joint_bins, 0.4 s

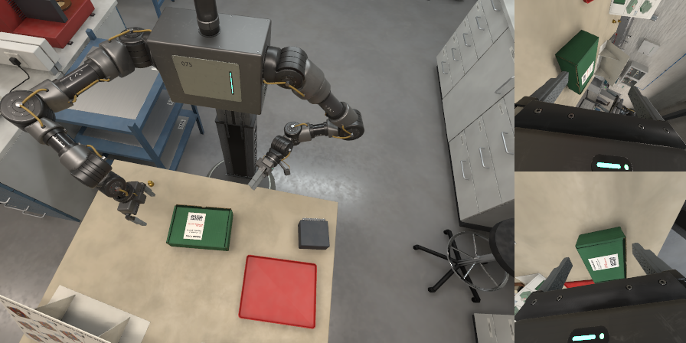R joints 94 34 -116 104 -53 2 62, 514 -196 1073, 3 23 -97, -99 -11 -6, 110. L joints -7 50 -76 131 51 -13 -72, 329 182 1040, 85 -44 -27, 30 -1 95, 110. Torso joints 947. Base. Camera 755 279 2036, -44 -8 -89, -19 98 0

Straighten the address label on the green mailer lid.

129 144 127 127 131 137 112 255 128 141 129 129 124 132 140 255 128 128 128 128
